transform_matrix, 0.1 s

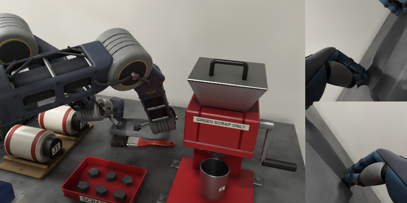R 850 -352 40, 49 9 -87, 83 24 50, 0, tips 13 33 105, 18 45 106, 3 44 106, -11 38 103. L 822 -197 52, 49 9 -87, -87 14 -48, 0, tips 13 -30 105, 18 -42 105, 3 -42 105, -11 -38 102. Camera -31 -596 580, 85 27 -45, 30 -95 1
right matrix: -0.251 0.834 0.491 0.850 0.967 0.238 0.089 -0.352 -0.043 0.497 -0.866 0.040; gripper: 0.000; thumb: 0.013 0.033 0.105; index: 0.018 0.045 0.106; middle: 0.003 0.044 0.106; ring: -0.011 0.038 0.103
left matrix: -0.079 -0.867 0.491 0.822 -0.985 0.143 0.094 -0.197 -0.152 -0.477 -0.866 0.052; gripper: 0.000; thumb: 0.013 -0.030 0.105; index: 0.018 -0.042 0.105; middle: 0.003 -0.042 0.105; ring: -0.011 -0.038 0.102

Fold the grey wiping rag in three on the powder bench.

right matrix: -0.253 0.861 0.441 0.851 0.967 0.241 0.084 -0.351 -0.034 0.447 -0.894 0.040; thumb: 0.014 0.047 0.100; index: 0.017 0.034 0.103; middle: 0.003 0.040 0.104; ring: -0.011 0.039 0.102
left matrix: -0.097 -0.911 0.401 0.824 -0.988 0.138 0.074 -0.196 -0.123 -0.389 -0.913 0.056; thumb: 0.014 -0.043 0.100; index: 0.017 -0.034 0.103; middle: 0.003 -0.039 0.103; ring: -0.011 -0.039 0.102
